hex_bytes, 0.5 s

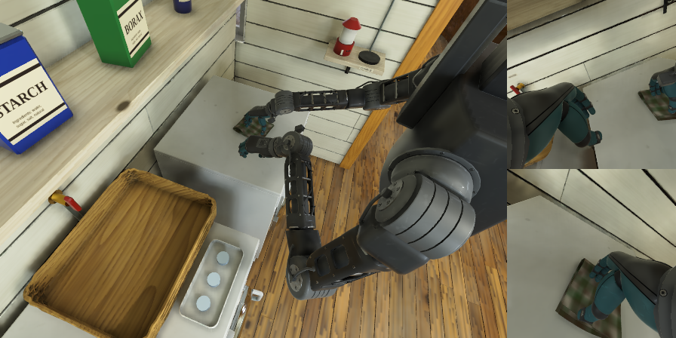R 84 825 833, 0 100 0, -82 0 57, 66, tips 15 6 124, 21 87 125, 4 87 125, -13 88 121. L 70 712 596, -8 95 30, 94 17 -29, 36, tips 15 -21 124, 21 -72 125, 4 -72 125, -12 -73 122. Base. Camera 860, 8 80 59, 100 -9 0

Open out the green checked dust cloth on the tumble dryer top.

7F77F38677EB7EC8005138008008008008008008008008008008008008008008008008008009FA800800800800800800800800800800800800800800800
